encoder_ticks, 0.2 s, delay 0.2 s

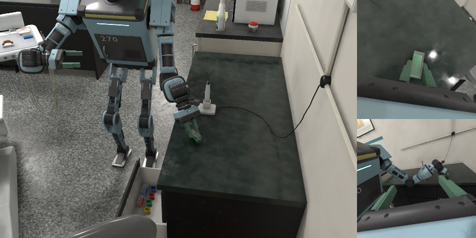R joints 77 26 -29 92 -55 80 -57, 492 -62 732, -30 95 -7, 95 30 0, 110. L joints 59 8 17 87 -17 -85 21, 613 487 465, 41 41 -81, 70 -72 -1, 25. Torso joints 385. Camera 1831 614 1432, -80 -13 -59, -16 99 0
2919,2345,1720,3096,1427,2958,1403,110,2716,2137,2244,3038,1859,1080,2292,25,385

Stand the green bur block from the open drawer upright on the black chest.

2919,2345,1720,3096,1427,2958,1403,110,2709,2135,2245,3028,1859,1097,2296,16,385
